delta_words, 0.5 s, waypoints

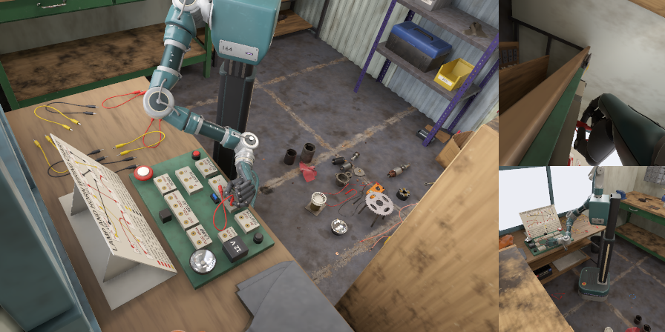R 69 952 690, -63 28 -72, 73 -9 -68, 0, tips 17 36 106, 19 56 107, 6 45 62, -10 43 56, -22 42 51. Base. Camera 1791, 10 74 67, 99 -14 0

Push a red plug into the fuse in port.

R left 2 away 1 tipaway 0t505514493i503486491m500500500r500499500l500500500
